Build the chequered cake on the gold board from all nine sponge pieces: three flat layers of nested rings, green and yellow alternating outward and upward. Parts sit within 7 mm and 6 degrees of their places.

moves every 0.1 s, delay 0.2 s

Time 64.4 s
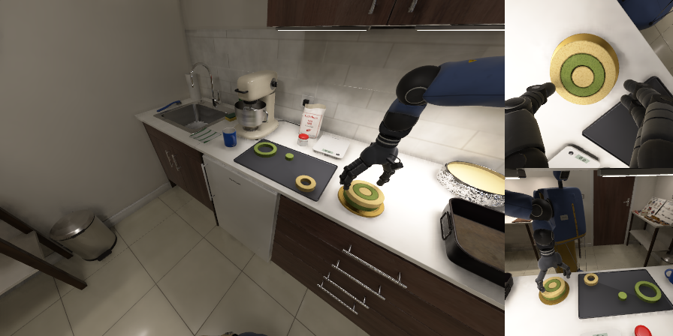C540 R603617373500600500400500495114t500430677i515566678m485567678e667500292

R465499540t500507500i500488500m500489500e468497540
R464499540t500508500i500488500m500489500e467499539
R464501540t500509500i500488500m500488500e467502538
R465502540t500509500i500488500m500488500e466503537
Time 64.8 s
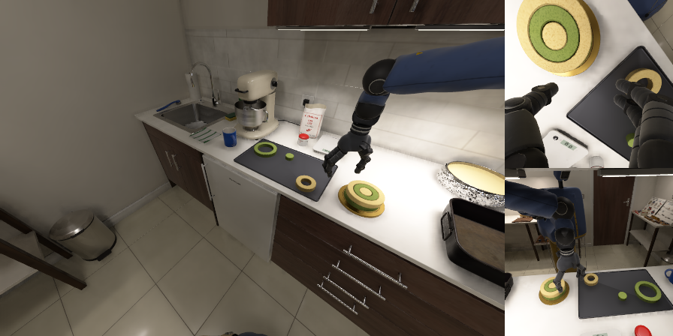C540 R590616387501600499400500495095t500436677i515553678m485555678e652497309

R464503539t500509500i500489500m500488500e465505536
R464503540t500508500i500495500m500495500e464506535
R464504540t500511500i500496500m500495500e463508534
R465505539t500512500m500496500e461509533
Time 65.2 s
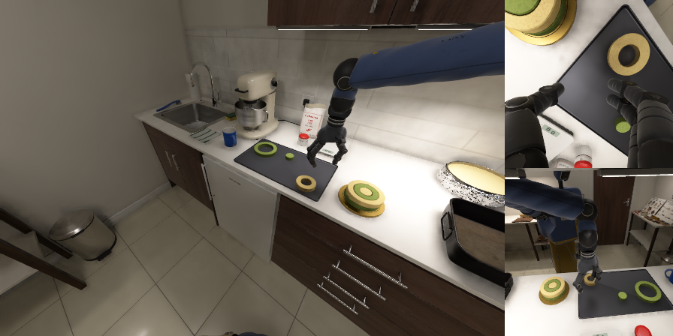C540 R576618404500600499400500495071t500447677i515540678m485541678e637497324

R465506539t500500499m500498500e460511532
R465506539t500503499i500496499m500495499e458512531
R468506535502499500500t500501500i500499500m500499500
R473506529t500506500i500498500m500497500
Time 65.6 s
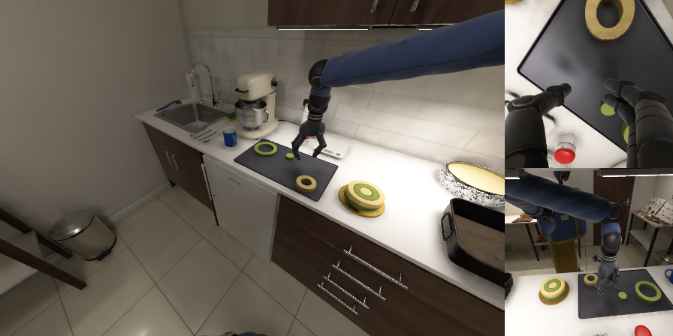C540 R562621421500600499400500495060t500456677i515537678m485538678e619501338

R481504521t500507499i500497499m500496499
R486502514t500501500i500501500m500501500
R492501508t500501500m500502500
hold
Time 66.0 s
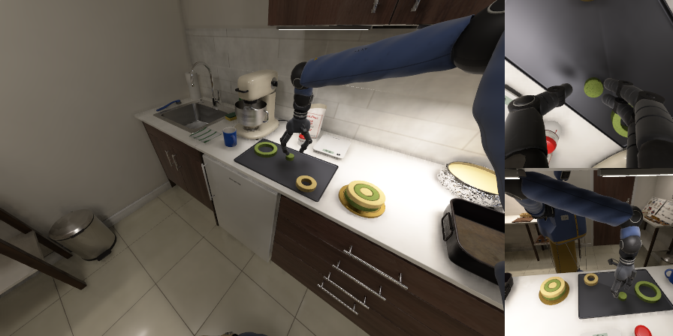C540 R552624432500600500400500495050t500462676i515534677m485534678e609504344

hold
hold
R500506498
R500513498
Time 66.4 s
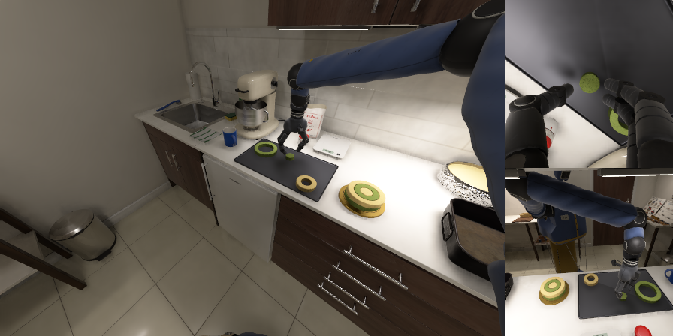C540 R551624434500600500400500495052t500461676i515536678m485536678e608504345

R500519498
R499518499t500504500i500496500m500496500
R499512499t500511500i500488500m500488500
R499505499t500511500e497504503
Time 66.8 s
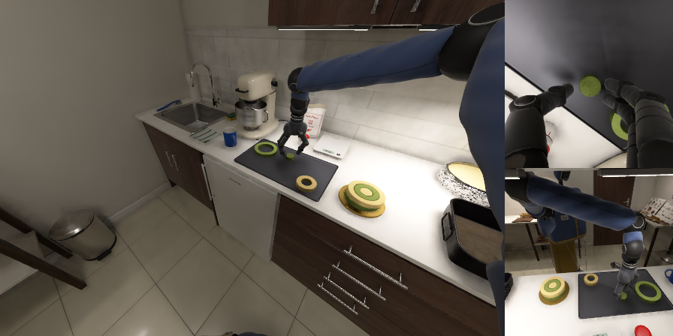C540 R551630434500600500400500495052t500462676i515536678m485536678e609509346

Rt500511500i500488500m500488500
R499500498t500501500i500500499m500500499
R499501499t500504499i500498499m500499499
Rt500507497i500496498m500497498
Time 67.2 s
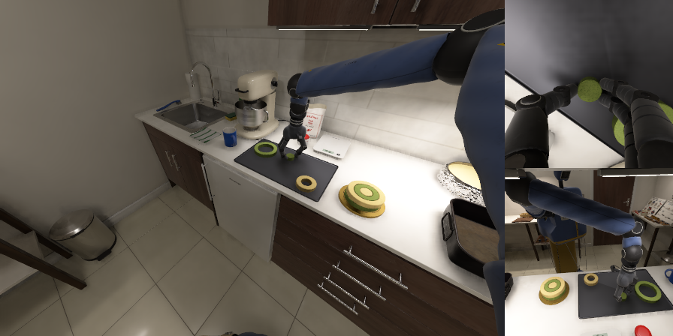C540 R551633434500600500400500495036t500469677i515528679m485527679e608509347

Rm500495498
R499498499t500508498i500493499m500493499
R499493499t500508498m500494499
R499486499
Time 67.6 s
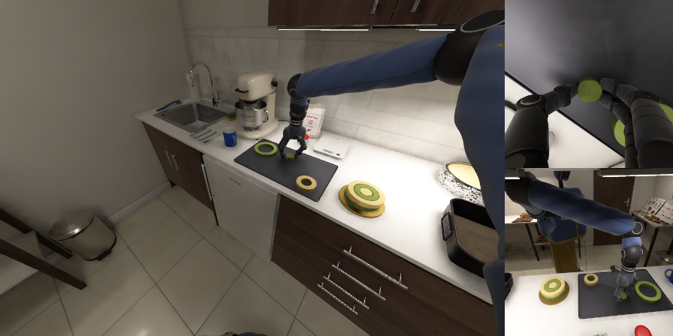C540 R551633434500600500400500495035t500470676i515528678m485528677e608509347

R499477499i500493498
R499473498
R499480498
hold
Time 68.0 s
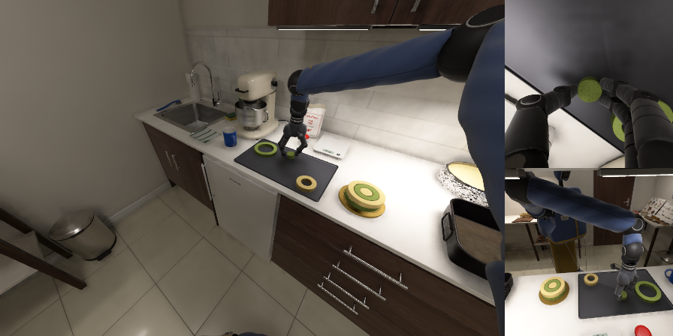C540 R551627434500600501400500495035t500470676i515528678m485528678e609505345

hold
hold
R503498493
R509497486
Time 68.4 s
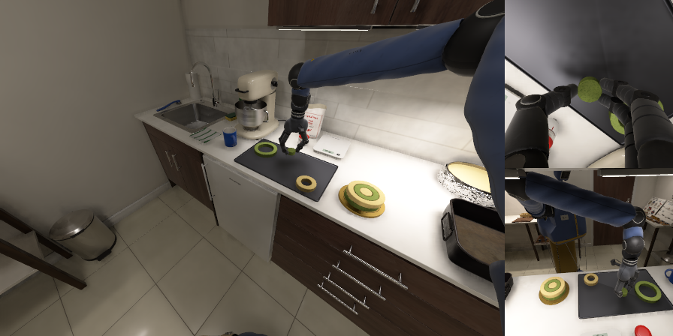C540 R551624434500600500400500495035t500470676i515528678m485528678e609504345

R517495478e522496488
R523494472e528494483
R529494464e536494478
R533493459499500500500e541494473
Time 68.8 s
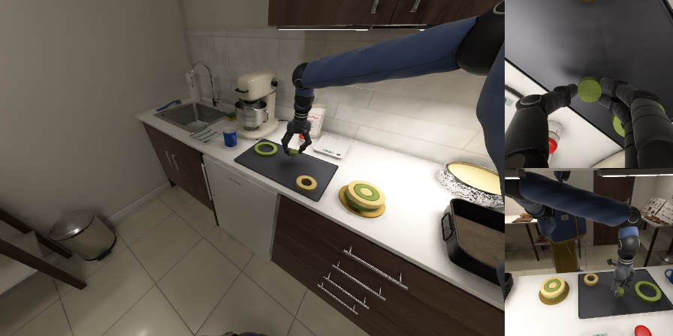C540 R557623427500600501400500495035t500470676i515528678m485528678e618502339

R535492457
R535492456
R535493456
R535493456e539498465
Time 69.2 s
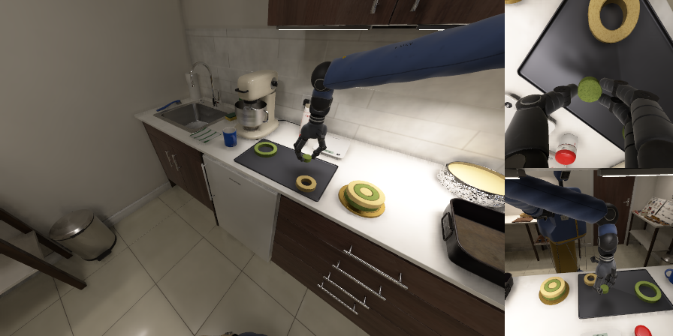C540 R570620411500600501400500495035t500470676i515528678m485528678e636499326

R535493457e537498464
R536493456e537500462
R536494456e536503461
R535495456e535505460
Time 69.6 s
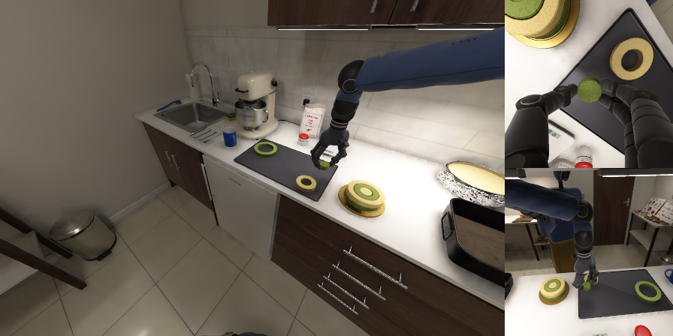C540 R585618393500600501400500494035t500470676i515528678m485528678e652497310

R535496456e534507459
R535497458e533509458
R530499463e528510462
R525500468498501500500e522510469
